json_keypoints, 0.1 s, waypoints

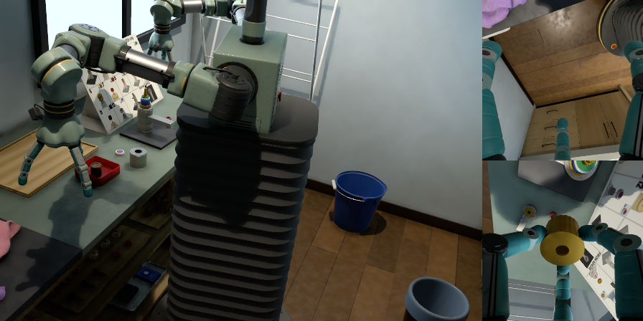R 402 -461 1032, 0 0 -100, 89 -46 1, 43, tips 0 -29 146, 25 15 146, -26 16 146. L 348 492 1138, 0 0 -100, 0 -100 0, 142, tips 0 82 147, 71 -41 147, -71 -41 147. Base. Camera -110 1422 1786, 7 -86 -50, -98 -15 11
{"right": {"points": [401.5, -460.6, 1152.4, 374.2, -446.3, 1032.3, 430.0, -475.6, 1032.6], "thumb": [0.0, -29.5, 145.7], "index": [25.0, 14.8, 145.9], "middle": [-25.6, 15.7, 146.3]}, "left": {"points": [348.1, 491.9, 1257.7, 347.8, 410.9, 1137.6, 347.8, 573.0, 1137.8], "thumb": [0.0, 82.0, 146.6], "index": [71.1, -41.0, 146.5], "middle": [-71.1, -41.0, 146.5]}, "base": [0.0, 0.0, 0.000]}

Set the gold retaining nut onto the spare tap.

{"right": {"points": [413.7, -426.9, 1171.6, 391.2, -418.2, 1051.5, 437.2, -435.4, 1051.7], "thumb": [0.0, 6.2, 126.2], "index": [-16.2, -9.1, 114.6], "middle": [16.0, -10.7, 113.3]}, "left": {"points": [347.5, 491.9, 1257.9, 347.5, 410.8, 1138.0, 347.4, 572.9, 1137.9]}, "base": [-0.1, -0.1, -0.001]}
